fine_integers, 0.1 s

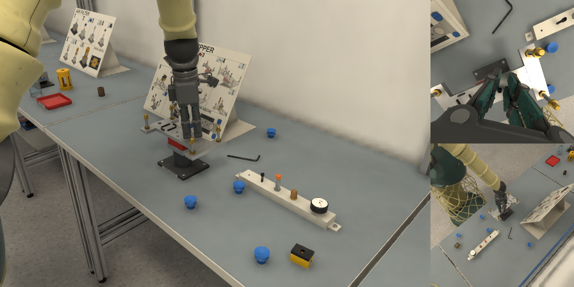R 677 -147 127, 4 -6 -100, -83 -56 0, 16. Camera -61 -647 576, 76 44 -48, 50 -87 -1
67718,-14664,12719,27417,-14578,982,1604

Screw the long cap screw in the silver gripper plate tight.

68314,-13938,12747,30249,-7689,1087,1606
